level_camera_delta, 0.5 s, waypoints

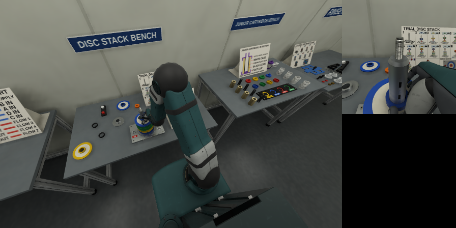R -206 683 495, -62 79 4, 7 0 100, 30, tips 15 16 109, 16 77 108, 6 45 62. Base. Camera 850, 0 79 62, 100 0 0

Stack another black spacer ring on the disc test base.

R530416498500500500506t500495504i499505506m500498511 B500500500
